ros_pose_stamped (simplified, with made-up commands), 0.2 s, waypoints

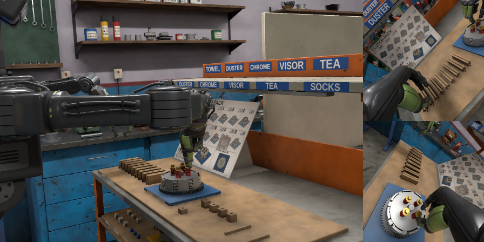R 538 -65 111, 0 0 -100, 30 95 -1, 8, tips 15 30 125, 15 64 125, 6 43 74, -10 40 66, -22 39 59. L 448 283 171, -2 -1 -100, -97 25 2, 21, tips 15 -29 125, 24 -65 126, 6 -64 125, -10 -41 66, -21 -39 59. Base. Camera -30 -1052 398, 48 87 -14, 87 -49 -5
right_pose: {position: {x: 0.5379, y: -0.0648, z: 0.1111}, orientation: {x: -0.152, y: -0.988, z: 0.002, w: 0.001}}
right_gripper: {position: 0.0080}
right_thumb: {thumb_x: 0.0152, thumb_y: 0.0304, thumb_z: 0.1246}
right_index: {index_x: 0.0154, index_y: 0.0636, index_z: 0.1254}
right_middle: {middle_x: 0.0065, middle_y: 0.0432, middle_z: 0.0739}
right_ring: {ring_x: -0.0102, ring_y: 0.0403, ring_z: 0.0662}
right_little: {little_x: -0.0215, little_y: 0.0393, little_z: 0.0592}
left_pose: {position: {x: 0.4478, y: 0.2831, z: 0.1710}, orientation: {x: 0.612, y: -0.791, z: -0.002, w: 0.011}}
left_gripper: {position: 0.0209}
left_thumb: {thumb_x: 0.0147, thumb_y: -0.0289, thumb_z: 0.1245}
left_index: {index_x: 0.0240, index_y: -0.0651, index_z: 0.1257}
left_middle: {middle_x: 0.0064, middle_y: -0.0645, middle_z: 0.1253}
left_ring: {ring_x: -0.0096, ring_y: -0.0406, ring_z: 0.0660}
left_little: {little_x: -0.0210, little_y: -0.0394, little_z: 0.0591}
base: {forward: 0.0000, left: 0.0000, turn_left: 0.000}

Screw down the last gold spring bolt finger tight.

right_pose: {position: {x: 0.5374, y: -0.0651, z: 0.1104}, orientation: {x: 0.047, y: -0.999, z: 0.002, w: 0.000}}
right_thumb: {thumb_x: 0.0154, thumb_y: 0.0304, thumb_z: 0.1246}
right_index: {index_x: 0.0153, index_y: 0.0634, index_z: 0.1253}
right_middle: {middle_x: 0.0064, middle_y: 0.0438, middle_z: 0.0746}
right_ring: {ring_x: -0.0102, ring_y: 0.0404, ring_z: 0.0664}
right_little: {little_x: -0.0214, little_y: 0.0395, little_z: 0.0592}
left_pose: {position: {x: 0.4481, y: 0.2830, z: 0.1716}, orientation: {x: 0.612, y: -0.791, z: -0.002, w: 0.011}}
left_thumb: {thumb_x: 0.0148, thumb_y: -0.0287, thumb_z: 0.1245}
left_index: {index_x: 0.0240, index_y: -0.0644, index_z: 0.1256}
left_middle: {middle_x: 0.0064, middle_y: -0.0644, middle_z: 0.1249}
left_little: {little_x: -0.0208, little_y: -0.0393, little_z: 0.0592}
